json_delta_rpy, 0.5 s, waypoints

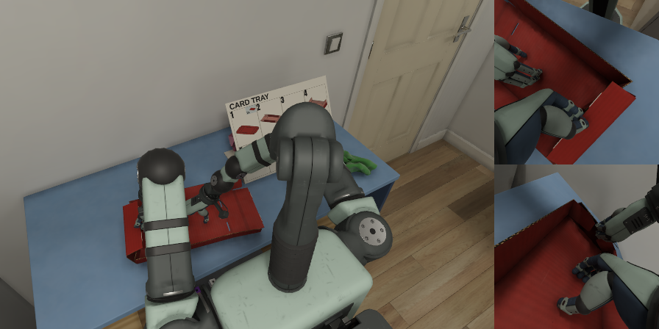R 478 37 14, 0 0 -100, 39 92 0, 47, tips 11 9 104, 18 67 105, 3 69 105, -10 70 102. L 511 203 65, 15 76 -63, 12 62 77, 0, tips 13 -32 104, 18 -41 105, 4 -43 104, -12 -41 103. Base. Camera -152 192 911, 62 -34 -71, -48 -88 0

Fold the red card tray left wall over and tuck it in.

{"right": {"position": {"x": -1.4, "y": -1.6, "z": -8.5}, "rotation": {"roll": -0.2, "pitch": 0.3, "yaw": 0.0}, "thumb": {"thumb_x": 1.2, "thumb_y": 1.4, "thumb_z": 0.3}, "index": {"index_x": 0.1, "index_y": 1.7, "index_z": 0.8}, "middle": {"middle_x": 0.0, "middle_y": -0.5, "middle_z": 0.4}, "ring": {"ring_x": 0.0, "ring_y": 0.2, "ring_z": 0.0}}, "left": {"position": {"x": 0.6, "y": -5.2, "z": -8.4}, "rotation": {"roll": 2.2, "pitch": -0.6, "yaw": 0.0}, "thumb": {"thumb_x": 1.1, "thumb_y": -19.3, "thumb_z": -8.0}, "index": {"index_x": -1.0, "index_y": 9.9, "index_z": -4.0}, "middle": {"middle_x": 0.0, "middle_y": 1.5, "middle_z": -1.0}, "ring": {"ring_x": 3.1, "ring_y": 9.0, "ring_z": -5.0}}}
